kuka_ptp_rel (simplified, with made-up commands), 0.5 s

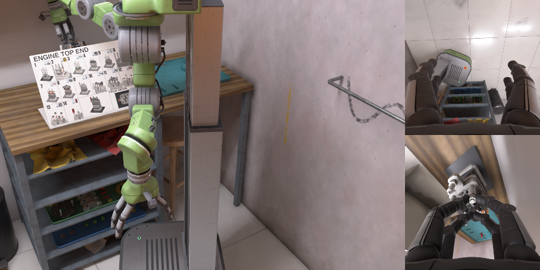R joints 48 48 40 13 47 -144 99, 428 -639 1028, -23 1 -97, -5 -100 0, 6, tips 19 -11 146, 18 11 145, -18 6 145, -18 -3 146. L joints 87 -62 92 76 129 136 -116, 96 468 924, 0 0 -100, 93 37 0, 126, tips 18 74 147, 18 -74 147, -18 -74 147, -18 74 147. Torso joints 742. Base. Camera 53 1374 1782, -11 -83 -54, -99 11 2

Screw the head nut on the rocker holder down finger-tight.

R: PTP_REL {A1 0.25, A2 3.90, A3 -4.64, A4 -0.50, A5 3.28, A6 -2.75, A7 12.22}
R: GRIP(1.5)
R: SET_thumb({thumb_x -0.4, thumb_y -28.5, thumb_z 16.8})
R: SET_index({index_x 0.0, index_y 37.1, index_z 24.8})
R: SET_middle({middle_x 0.0, middle_y 37.6, middle_z 27.5})
R: SET_ring({ring_x 0.0, ring_y -37.9, ring_z 29.5})
L: PTP_REL {A1 0.11, A2 0.06, A3 0.10, A4 -0.14, A5 -0.03, A6 0.09, A7 -0.16}
